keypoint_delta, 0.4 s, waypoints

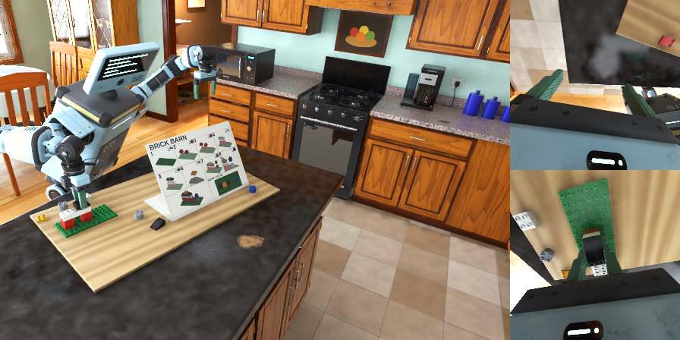R -565 733 1060, 1 100 -1, 75 -1 -66, 31. L -222 538 1824, 0 100 0, -62 0 -78, 110. Base. Camera 831, 3 47 88, 100 -7 0

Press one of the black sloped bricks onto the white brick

R502498500521500482475501522 L501499499 B500500500
